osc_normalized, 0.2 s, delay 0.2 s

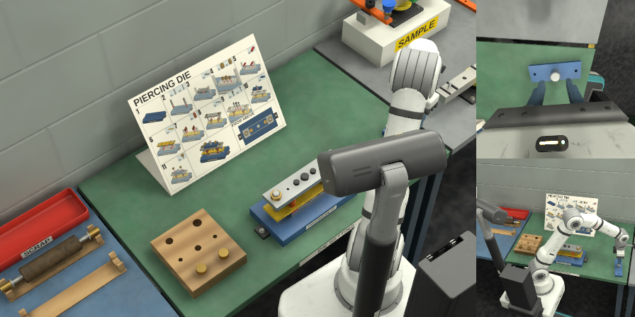R 384 -428 95, 0 0 -100, -97 -23 0, 42. Base. Camera -519 674 1556, 56 -33 -76, -55 -83 -5

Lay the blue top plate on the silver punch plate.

[-0.001, -0.001, -0.129, 0.000, 0.000, 0.000, 0.25, 0.000, 0.000, 0.000]
